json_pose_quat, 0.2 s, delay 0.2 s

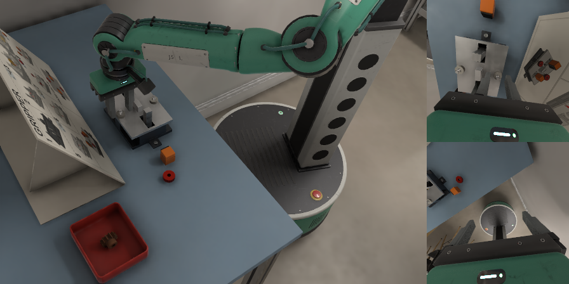R 495 -81 217, 0 0 -100, 0 -100 0, 110. L 631 239 74, 0 0 -100, 93 37 0, 33. Base. Camera 692 951 889, -24 -57 -79, -96 24 12
{"right": {"position": [0.495, -0.081, 0.217], "rotation": [0.000, 1.000, 0.000, 0.000], "gripper": 0.110}, "left": {"position": [0.631, 0.239, 0.074], "rotation": [0.002, -0.561, -0.828, -0.001], "gripper": 0.033}, "base": [0.000, 0.000, 0.000]}

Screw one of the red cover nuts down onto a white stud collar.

{"right": {"position": [0.495, -0.080, 0.217]}, "left": {"position": [0.625, 0.187, 0.115], "rotation": [0.003, -0.561, -0.828, -0.005], "gripper": 0.040}}
